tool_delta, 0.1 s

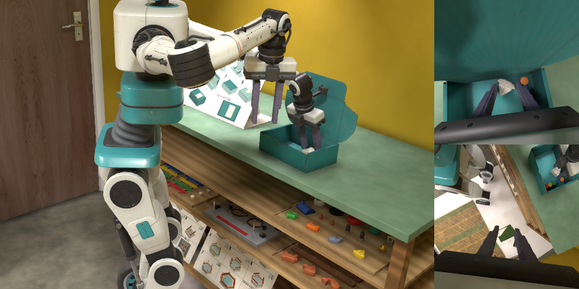R 146 462 1250, -1 100 9, 100 0 10, 43. L 356 689 1586, 27 94 21, 61 0 -79, 53. Base. Camera 722, 2 40 92, 100 -4 0

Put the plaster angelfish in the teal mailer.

R500500500 L519498453 B500500500
